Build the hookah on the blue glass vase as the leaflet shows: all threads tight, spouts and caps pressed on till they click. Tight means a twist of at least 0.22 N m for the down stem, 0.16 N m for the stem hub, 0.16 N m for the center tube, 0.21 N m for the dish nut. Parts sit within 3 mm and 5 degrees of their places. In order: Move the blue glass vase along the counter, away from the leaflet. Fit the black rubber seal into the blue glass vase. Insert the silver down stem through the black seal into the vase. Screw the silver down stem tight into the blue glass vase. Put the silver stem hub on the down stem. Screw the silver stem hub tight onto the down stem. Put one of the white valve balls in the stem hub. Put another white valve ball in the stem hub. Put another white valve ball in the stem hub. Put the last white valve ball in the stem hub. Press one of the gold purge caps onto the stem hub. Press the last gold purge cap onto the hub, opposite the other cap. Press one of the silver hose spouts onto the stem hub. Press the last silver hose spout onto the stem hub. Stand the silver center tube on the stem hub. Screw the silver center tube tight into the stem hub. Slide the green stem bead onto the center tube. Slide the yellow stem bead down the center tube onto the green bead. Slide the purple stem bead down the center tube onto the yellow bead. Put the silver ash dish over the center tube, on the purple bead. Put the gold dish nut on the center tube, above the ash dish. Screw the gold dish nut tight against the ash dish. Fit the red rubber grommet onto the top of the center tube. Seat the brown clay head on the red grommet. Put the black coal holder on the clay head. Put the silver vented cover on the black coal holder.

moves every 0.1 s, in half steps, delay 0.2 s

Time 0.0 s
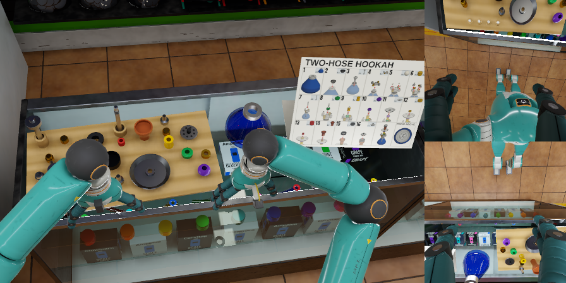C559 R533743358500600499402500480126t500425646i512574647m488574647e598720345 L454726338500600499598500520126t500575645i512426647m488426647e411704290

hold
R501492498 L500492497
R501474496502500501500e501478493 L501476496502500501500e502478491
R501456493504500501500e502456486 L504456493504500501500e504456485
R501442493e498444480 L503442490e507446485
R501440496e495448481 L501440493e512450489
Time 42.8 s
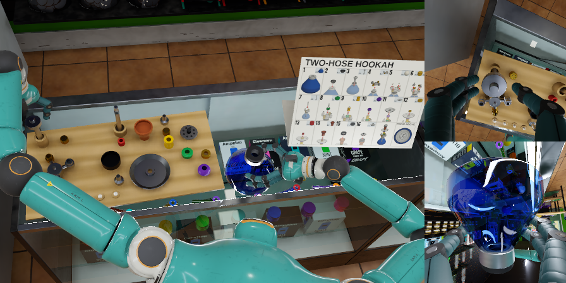C559 R549781403414542528469501405097t500445646i512566647m488552647e657764340 L386769426500600500589500546054t500537646i512465646m488465646e408716355

Lt500495500i500505500m500505500
Lt500495500i500505500m500505500
Lt500495500i500505500m500505500
Lt500495500i500505500m500505500
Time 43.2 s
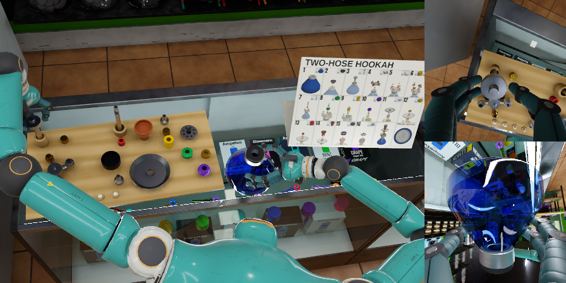C559 R549781403414542528469501405097t500445646i512566647m488552647e657764340 L386769426500600500589500545044t500531646i512470646m488470646e408716355

Lt500494500i500505500m500505500
L500498500t500497499i500501500m500501500
L500480500t500492498i500505499m500505499
L502460501t500488496i500509498m500509498
L500450503t500487496i500510497m500510497
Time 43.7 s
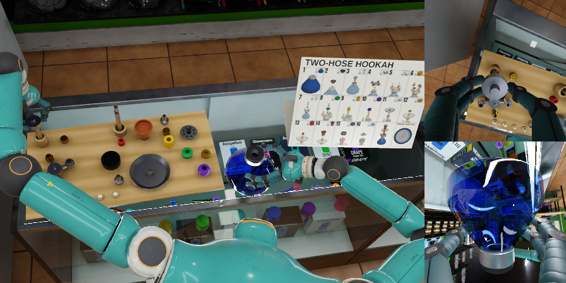C559 R549781403414542528469501405097t500445646i512566647m488552647e657764340 L386769426500600500589500545037t500528646i512474647m488473647e408716355

L500452503t500486496i500512497m500512497
L502472501
hold
Lm500511497
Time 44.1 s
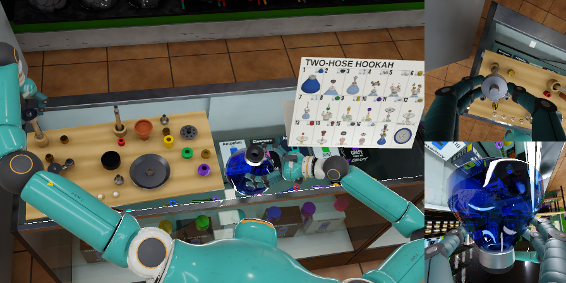C559 R549781403414542528469501405097t500445646i512566647m488552647e657764340 L386760426500600500589500545035t500526645i512474647m488474647e409714357

L499500502
hold
hold
L521484499500494500500
L545466496500486500500
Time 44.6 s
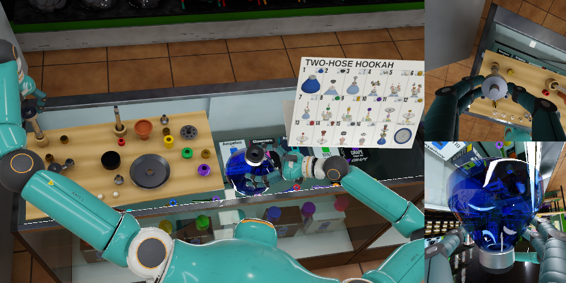C559 R549781403414542528469501405097t500445646i512566647m488552647e657764340 L386759426500600500589500545035t500526645i512474647m488474647e410714357

L572458492500476500500
L593462489498468499500
L604470487498460499500
L604478487498452499500
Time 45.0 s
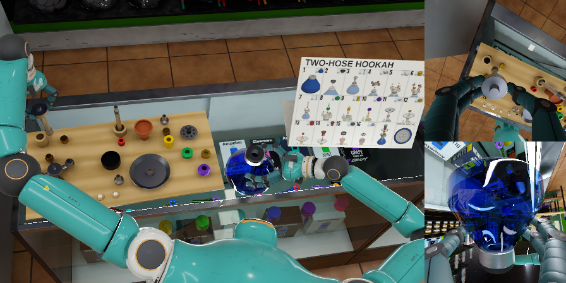C559 R549781403414542528469501405097t500445646i512565647m488552647e657764340 L397752424500600500582500557035t500526645i512474647m488474647e409713354

L605482489498450499500
L608484488498450499500
L608484488498450499500
L608484488500450497500e515482510
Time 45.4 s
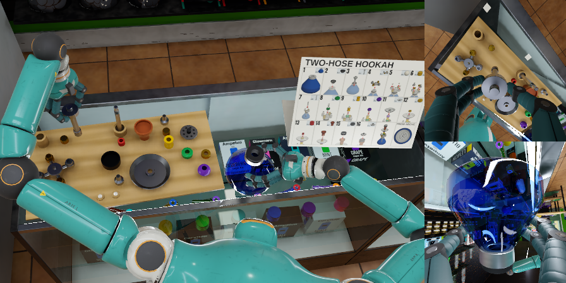C559 R549781403414542528469501405097t500445646i512565647m488552647e657764340 L420747421499600500558500582035t500526645i512474647m488474647e408712352

L608484488500450497500e518476515
L607484487500450500500e523474522
L607484487498450499500
L608484488500450497500
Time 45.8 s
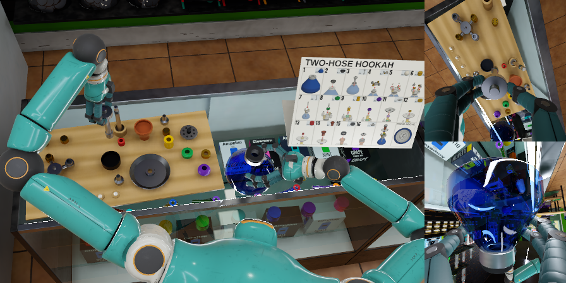C559 R549781403414542528469501405097t500445646i512565647m488552647e657764340 L444744418500600500524500597035t500526645i512474647m488474647e411708355

L607484487500450497500
L607484487498450499500
L605484489500450500500
L605484489500450500500e553458531
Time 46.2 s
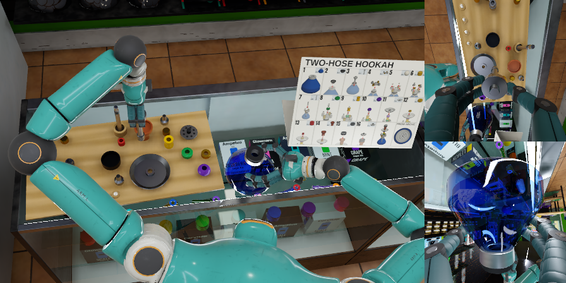C559 R549781403414542528469501405096t500445646i512565647m488552647e657764340 L467740415500600500487500599035t500526645i512474647m488474647e418702361

L607484487500450497500e559456529
L607482487500450497500e564456527
L607486487498450499500e571460527
L607484487500450500500e575462523
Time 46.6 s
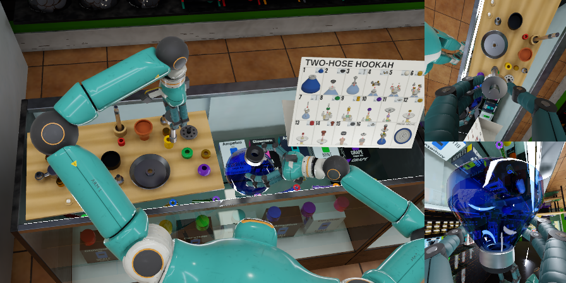C559 R549781403414542528469501405096t500445646i512565647m488552647e657764340 L490737412500600500452500588035t500526645i512474647m488474647e430693368

L607484487501450498500e578462518
L607484487501450498500e584462512
Ri500482504m500483500 L605486489498450499500
L607486487500450497500
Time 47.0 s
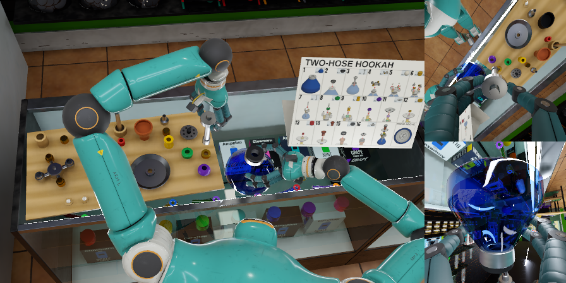C559 R549781404414542528469501405096t500445646i512565647m488552647e657764340 L513733409500600500423500564035t500526645i512474647m488474647e446685373

L608496488501454498500
L603506489500462500500
L580518491500472497500
L554526495500482497500
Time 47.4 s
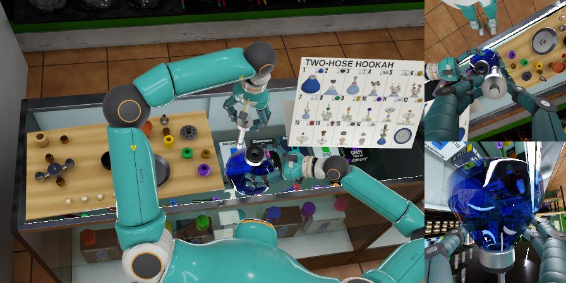C559 R549781403414542528469500405096t500445646i512566647m488552647e657764340 L537731406499600500406499533035t500526645i512474647m488474647e467679375

L524516499
L507506501500498500500
hold
hold
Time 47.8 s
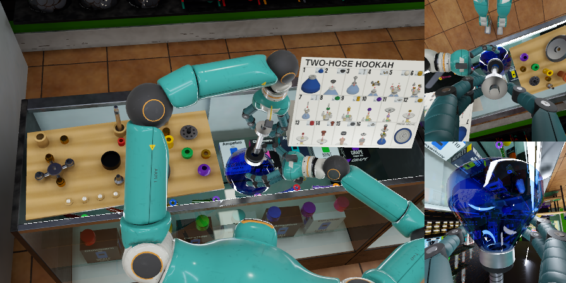C559 R549781404414542528469500405096t500445646i512566647m488552647e657764340 L547735405500600500402500522035t500526645i512474647m488474647e478678376

L497504500497500500500
L496510499496500502500
L497514500
L499512502
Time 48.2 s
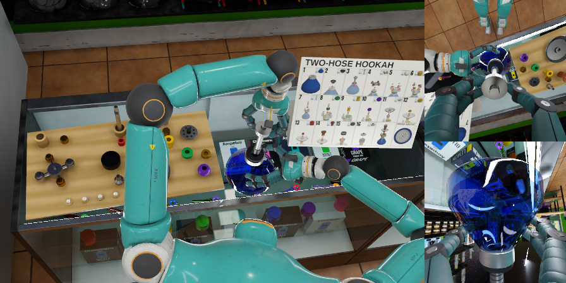C559 R549781404414542528469500405096t500445646i512566647m488552647e657764340 L546736405500600499402500522035t500526645i512474647m488474647e478679376

L500510503499500502500
L500510503
hold
L500502500
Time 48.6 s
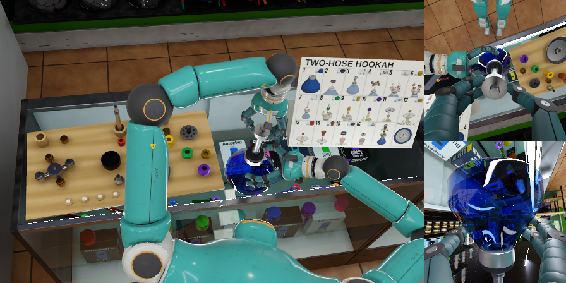C559 R549781404414542528469500405096t500445646i512566647m488552647e657764340 L546739405498600498402499522035t500526645i512474647m488474647e478679377

hold
L499500502
L499504502
L499522502
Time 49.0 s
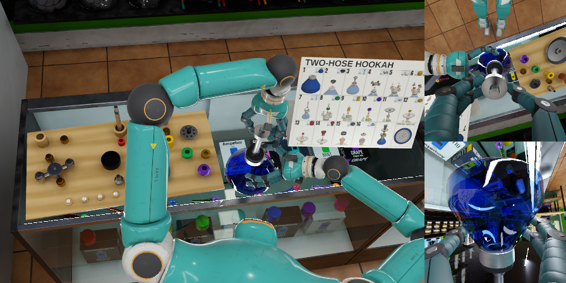C559 R549781404414542528469500405096t500445646i512566647m488552647e657764340 L546739404498600498402499522035t500526645i512474647m488474647e478680378

L500544503501500498500
L500562503503500497500e494508508
L500568500
L500562500503500500500
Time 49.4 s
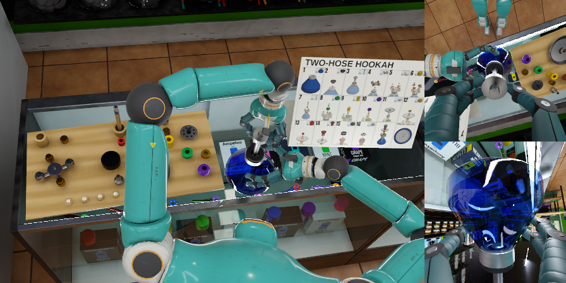C559 R549781404414542528469500405096t500445646i512565647m488552647e657764340 L546746405499600498402500522035t500526645i512474647m488474647e478681379

L499554502503500500500
L500542500
L499532502
L500522503
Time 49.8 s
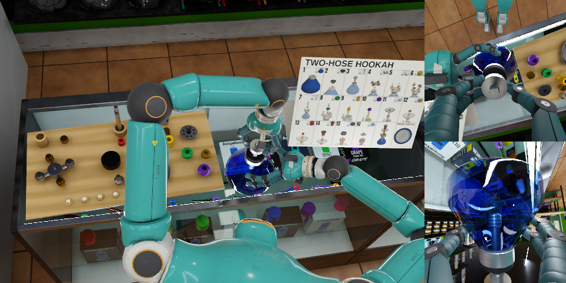C559 R549781404414542528469500405096t500445646i512565647m488552647e657764340 L546759404500600500402500522035t500526645i512474647m488474647e478683381

L500514503500508500500
L502508501500546500500
L500502503500586500500
L500502503500604500500
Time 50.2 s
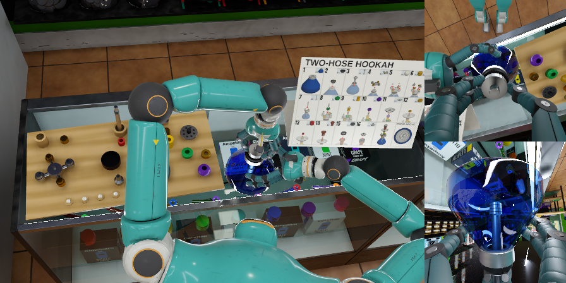C559 R549781404414542528469500405096t500445646i512565648m488552647e657764340 L546763404500600500404500528035t500526645i512475647m488474646e478685382

L502502501500608500500
L502502501500608500500
L502502501500608500500
L502502501502608501500e496522515
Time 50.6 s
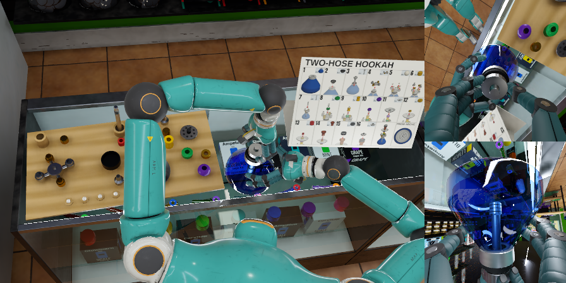C559 R549781404414542528469500405096t500445646i512565648m488551647e657764340 L546763405501600500451500587035t500527646i512475647m488474646e475690387

L503502500502608501500
L501502498500608503500
Rt500521500i500484502 L501502498499608502500
L501502498500608500500e497522513
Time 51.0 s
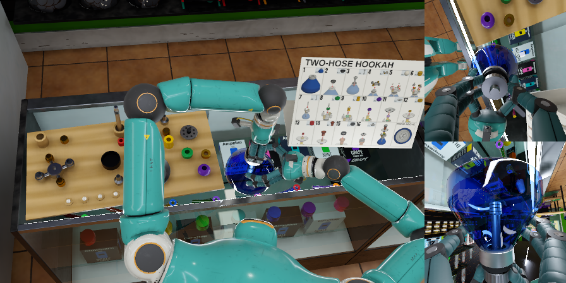C559 R549781404414542528469500405096t500445646i512565648m488551647e657764340 L546763405500600500529499596035t500527646i512475646m488475646e474696390

L501502498500608500500
L501502498500608500500
L501502498500608500500
L501502498502608501500e501518508
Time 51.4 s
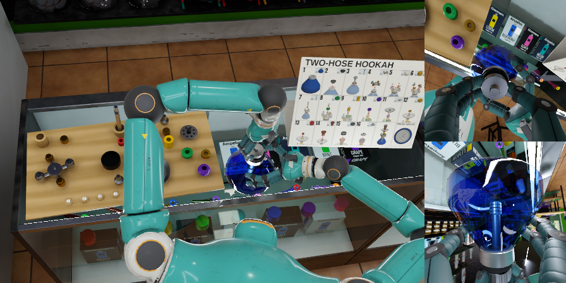C559 R549781404414542528469501405096t500445646i512565647m488551647e657764340 L546763405500600500589500545035t500527646i512475647m488475646e473701393

L501502498502608501500
L501502498499608502500
L500502497499608502500
L500502497500608500500
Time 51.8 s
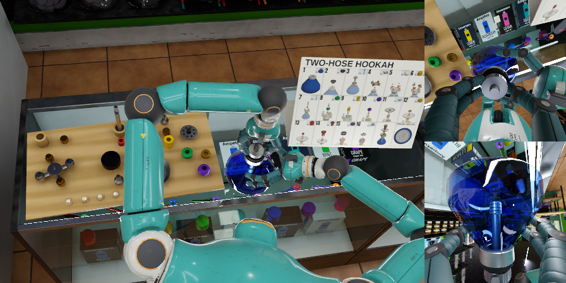C559 R549781404414542528469501405095t500446646i512565647m488551647e657764340 L547763404500600501594500467035t500526646i512475647m488475646e473706396

L498502499500608500500e499516507
L498502499500608500500
L500502500502608501500
L500502500502608501500
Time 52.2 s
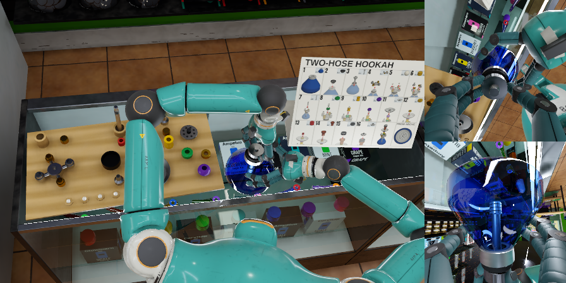C559 R549781404414542528469501405095t500446646i512565647m488551647e657764340 L546763404500600500541500409034t500526646i512474647m488474646e472710398

L500502500499608502500
L500502500499608502500e502514504
L500504500500608500500t500490498i500509498m500508498
L500504500500608500500t500497499i500503499m500503499
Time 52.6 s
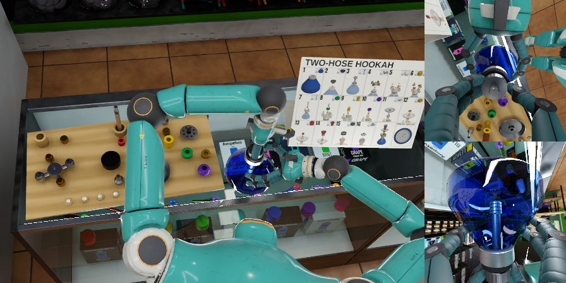C559 R549780404414542528469501405095t500446646i512565647m488551647e657764340 L546763404500600500462500407034t500526645i512475647m488474646e473715399

L500504500502600501500t500501500i500499500m500499500
R500512500 L502504501500564500500t500502500i500498500m500498500
Lt500503500i500497500m500497500
Lt500504500i500495500m500496500
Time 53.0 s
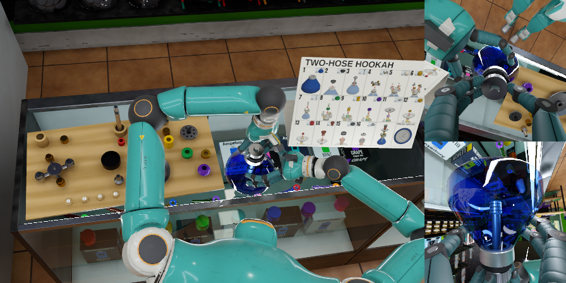C559 R549780404414542528469501405095t500446646i512565647m488551647e657764340 L546763404500600500409500457037t500528646i512474647m488473646e473719400

L499500502500492500500t500506500i500495500m500495500
L500500500500454500500t500504500m500497500
L500500500500414500500e498480493
L502500501500394500500
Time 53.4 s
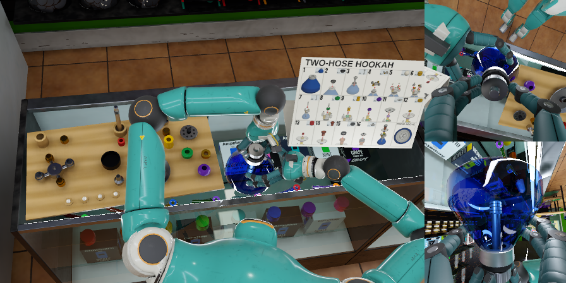C559 R549780404414542528469501405095t500446646i512565647m488551647e657764340 L546764404500600500410500456047t500533646i512469647m488468647e473719401

L502498501500390500500
L500502503500390500500
L500500503498390499500
L500500500498390499500e498476493
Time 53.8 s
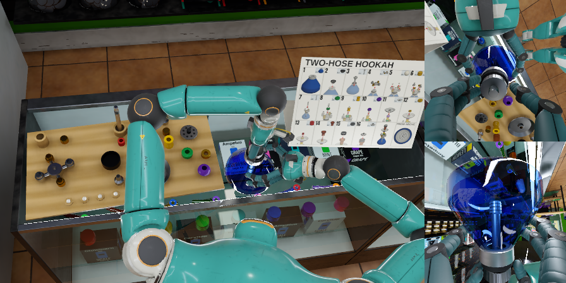C559 R549780404414542528469501405095t500446646i512564647m488551647e657764340 L546764404500600500468500405049t500534646i512468647m488468646e473715399

L502500501500390500500
L502500501500390500500
L500500503501390498500
L500500503500390500500e498476490
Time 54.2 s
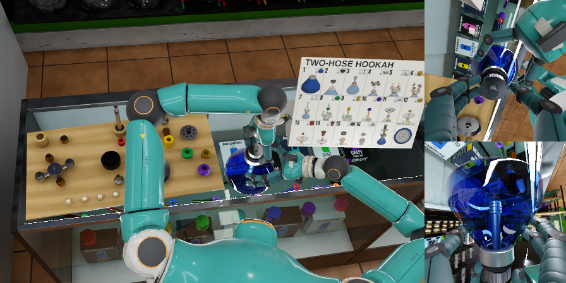C559 R549780404414542528469501405095t500446646i512564647m488551647e657765340 L546764404500600500547500412049t500534646i512468647m488468646e473711398

L502500501498390499500
L502500501498390499500
L500500503500392500500
L500500503500392500500e503474487
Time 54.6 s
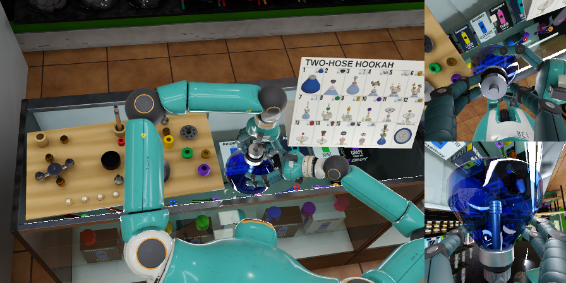C559 R549780404414542528469501405094t500446646i512564647m488551647e657765340 L547764404500600500597500475049t500534646i512468647m488468646e473707396

L499500502500390500500
L499500502500390500500
L500502503498390499500
L500500503500390500500
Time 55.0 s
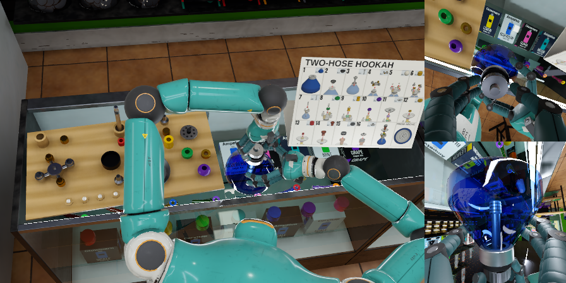C559 R549780404414542528469501405094t500446646i512564647m488550647e657764340 L546763404500600500584500554049t500534646i512468647m488468646e473702394

L499500502500390500500e504470483
L500500500500390500500
L499500502501390498500
L499502502501392498500
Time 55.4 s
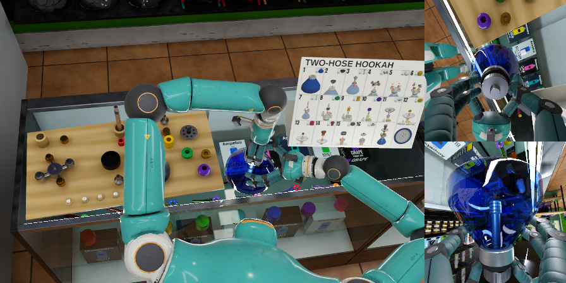C559 R549780404414542528470501405094t500446646i512564647m488550647e657764340 L546763405500600500517500598049t500534646i512468647m488468646e474697391

L499500502498392499500
R500512500498500499500 L500500500498390499500
L500500500498390499500t500496500i500504500m500504500e511470478
L500500500500390500500t500495500i500505500m500505500
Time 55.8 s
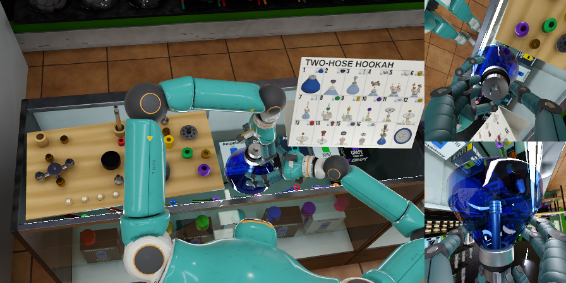C559 R549780404414542528469501405094t500446646i512564647m488550647e657764340 L546764405500600500440500580049t500534646i512468647m488468646e475691388

L500500500500398500500t500495500i500505500
L500500500500436500500t500495500i500505500m500505500
Lt500500499i500505500m500505500
L500500503500496500500t500501500i500505500m500501500
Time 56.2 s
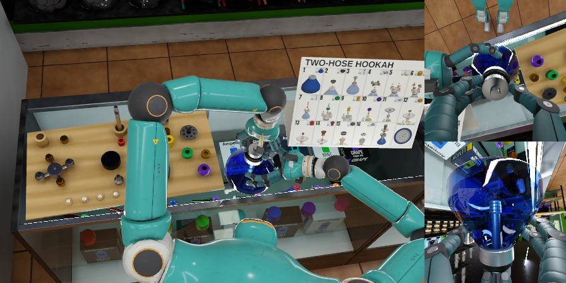C559 R549780404413542528469501405094t500446646i512564647m488550647e657764340 L546764404500600500401500516040t500530646i512472647m488472647e478685383

Li500505500
Lt500496499i500502499m500502499
L499502502500508500500t500491498i500505498m500506498
L499502502500546500500t500490498i500506498m500507499
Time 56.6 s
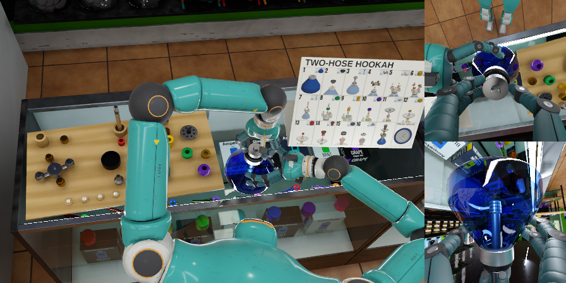C559 R549780404413541528469501405094t500446646i512564647m488550647e657764340 L546763404500600500401500512039t500531646i512476647m488473647e478685382

L499500502500588500500t500490498i500507498m500507499
L502500501500606500500i500508498
L502500501500610500500m500507498
L502502501500610500500t500490497i500508498m500508498
